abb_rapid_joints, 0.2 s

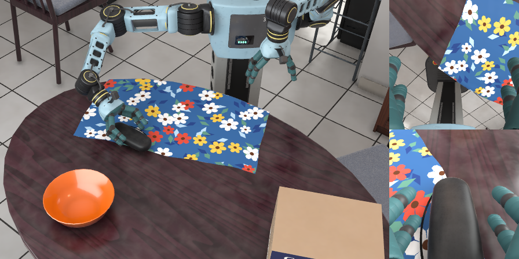R joints 101 108 -110 93 -31 57 -173, 444 -475 800, 65 60 -47, 68 -73 0, 82, tips 19 -49 131, 19 49 131, -19 49 131, -19 -49 131. L joints 138 -10 -122 45 -31 101 -43, 473 -44 1020, 0 0 -100, 0 -100 0, 112, tips 19 66 131, 19 -66 131, -19 -66 131, -19 66 131. Torso joints 487. Camera 1665 -465 1981, -71 11 -69, 14 99 2
T_ROB_R: MoveAbsJ [101.0,107.6,-109.9,92.6,-31.2,56.5,-172.6], vmax, fine, tool0;
T_ROB_R: g_MoveTo 81.7;
T_ROB_R: Set_thumb [18.6,-49.0,131.1];
T_ROB_R: Set_index [18.6,48.9,130.9];
T_ROB_R: Set_middle [-18.6,48.9,130.9];
T_ROB_R: Set_ring [-18.6,-48.9,130.9];
T_ROB_L: MoveAbsJ [137.6,-10.4,-121.7,44.8,-30.9,100.6,-43.0], vmax, fine, tool0;
T_ROB_L: g_MoveTo 111.7;
T_ROB_L: Set_thumb [18.6,66.1,131.0];
T_ROB_L: Set_index [18.6,-66.1,131.1];
T_ROB_L: Set_middle [-18.6,-66.1,131.0];
T_ROB_L: Set_ring [-18.6,66.1,131.0];
Set_torso [487.5];

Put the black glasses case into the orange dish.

T_ROB_R: MoveAbsJ [105.9,107.1,-115.4,92.5,-32.5,55.1,-172.8], vmax, fine, tool0;
T_ROB_R: g_MoveTo 81.6;
T_ROB_R: Set_thumb [18.6,-48.8,130.7];
T_ROB_R: Set_index [18.6,49.2,130.8];
T_ROB_R: Set_middle [-18.6,49.2,130.8];
T_ROB_R: Set_ring [-18.6,-49.2,130.8];
T_ROB_L: MoveAbsJ [137.6,-10.4,-121.6,45.0,-30.9,100.6,-43.0], vmax, fine, tool0;
